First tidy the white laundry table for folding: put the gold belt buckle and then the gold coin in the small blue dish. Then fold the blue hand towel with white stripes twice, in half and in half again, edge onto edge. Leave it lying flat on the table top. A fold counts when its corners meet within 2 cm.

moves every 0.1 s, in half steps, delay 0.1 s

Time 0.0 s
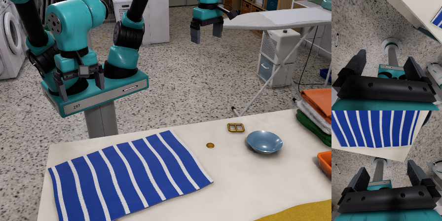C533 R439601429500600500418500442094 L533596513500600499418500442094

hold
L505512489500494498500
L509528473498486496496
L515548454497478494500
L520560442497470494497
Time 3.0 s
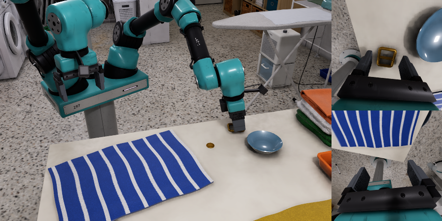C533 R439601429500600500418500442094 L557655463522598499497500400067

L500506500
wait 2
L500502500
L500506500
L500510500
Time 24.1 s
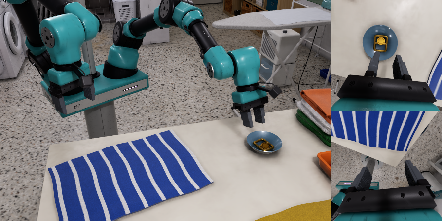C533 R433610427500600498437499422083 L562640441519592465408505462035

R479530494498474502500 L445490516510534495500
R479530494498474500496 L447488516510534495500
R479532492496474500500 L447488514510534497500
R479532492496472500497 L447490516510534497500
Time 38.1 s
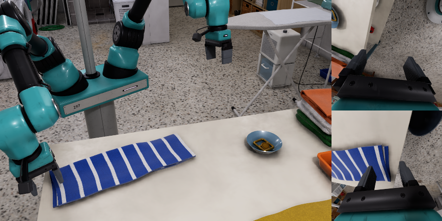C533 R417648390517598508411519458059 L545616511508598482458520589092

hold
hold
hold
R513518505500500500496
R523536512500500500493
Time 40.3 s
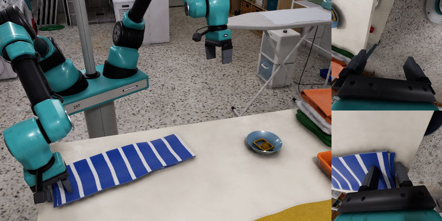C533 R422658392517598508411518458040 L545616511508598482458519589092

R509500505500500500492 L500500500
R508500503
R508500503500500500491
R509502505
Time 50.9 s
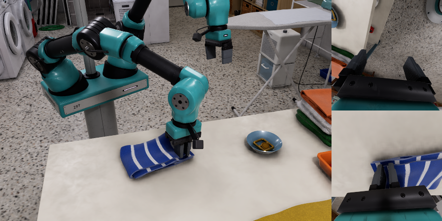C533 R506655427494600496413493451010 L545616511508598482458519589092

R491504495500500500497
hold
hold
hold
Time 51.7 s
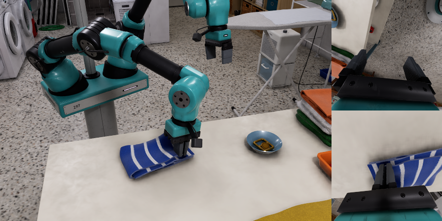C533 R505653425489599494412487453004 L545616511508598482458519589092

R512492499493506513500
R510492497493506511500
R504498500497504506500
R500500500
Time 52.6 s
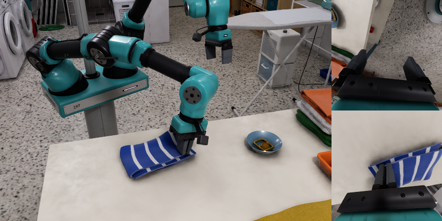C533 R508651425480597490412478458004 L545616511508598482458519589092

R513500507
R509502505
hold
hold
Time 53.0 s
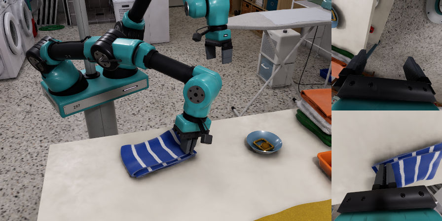C533 R510652426480597490412478458004 L545616511508598482458519589092

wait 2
R504498502500500500510
R511496505500500500522
R513498507
R511496507500500500516
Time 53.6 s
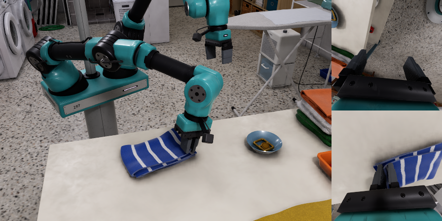C533 R511651427480597490412478458015 L545616511508598482458519589092

R511478505502500498500
R511456505503500494504
R509446507505500491500
R505440510503500492500
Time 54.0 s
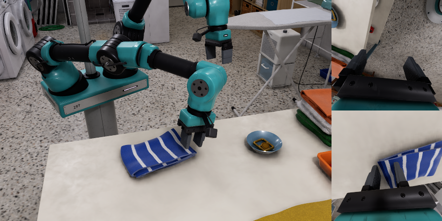C533 R514646428482598491412480458035 L545616511508598482458519589092

R499442514502500496500
R492440517
R488446519502500500509
R476452521
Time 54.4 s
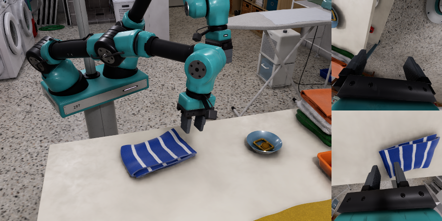C533 R514634431486599493411484457035 L545616511508598482458519589092

R466464524500500500500
R461470526
R453472531500500500509
R437474537
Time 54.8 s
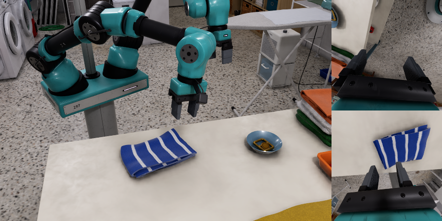C533 R507625436486599493411484457044 L545616511508598482458519589092

R426476542500500500510
R418478545
R416478545502500500511
R414476545
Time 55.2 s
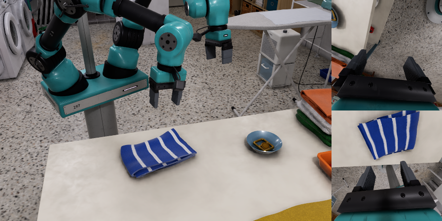C533 R492620445486599493411484458063 L545616511508598482458519589092

R414476547500500500510
R414476547
R418478545502500502509
R422480542
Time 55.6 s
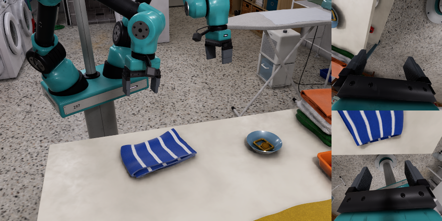C533 R473615455487599492411485457082 L545616511508598482458519589092

R433482537500500500504
R449486527
R466490518
hold
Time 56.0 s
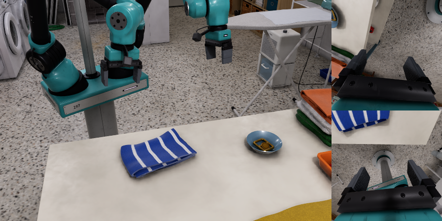C533 R459611463487599492411485457094 L545616511508598482458519589092

R496498502
hold
hold
hold
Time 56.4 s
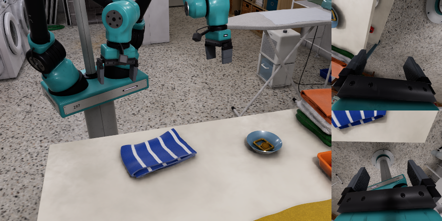C533 R456610464486599493411485457094 L545616511508598482458519589092

hold
hold
hold
hold
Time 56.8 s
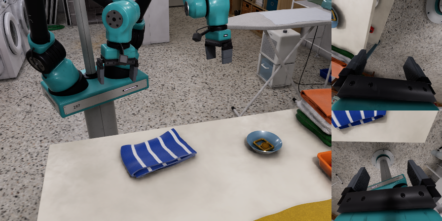C533 R457611464486599493411485457094 L545616511508598482458519589092

hold
hold
hold
hold
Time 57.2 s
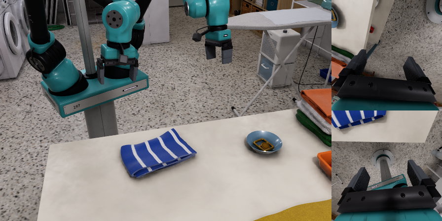C533 R457611464486599493411484457094 L545616511508598482458519589092

done
